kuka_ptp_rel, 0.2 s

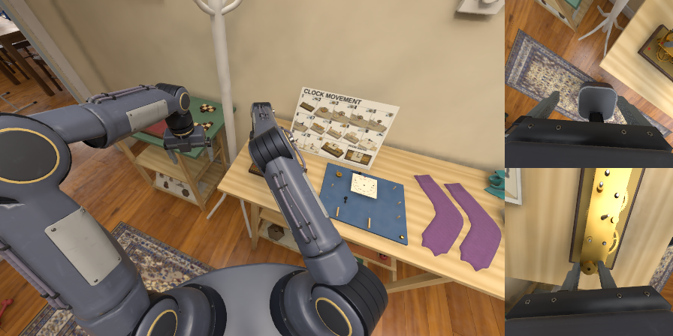R joints -27 76 -52 48 32 71 99, 650 -110 87, 0 0 -100, -97 23 0, 33. L joints -16 29 -1 86 -20 72 23, 496 143 250, 0 0 -100, 0 -100 0, 110. Torso joints 505. Base. Camera 51 -9 736, 62 -7 -78, -11 -99 0

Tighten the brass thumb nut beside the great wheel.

R: PTP_REL {A1 1.04, A2 -1.43, A3 4.40, A4 0.33, A5 -4.54, A6 -1.08, A7 -22.15}
